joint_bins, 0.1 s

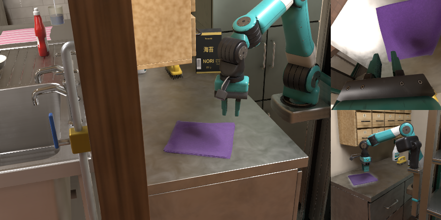R joints -32 15 103 0 62 -32, 586 122 111, 0 0 -100, 89 -45 0, 26. Torso joints 537. Camera 995 1170 690, -17 -87 -46, -97 22 -5

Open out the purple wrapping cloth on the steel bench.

128 128 127 128 129 128 71 124
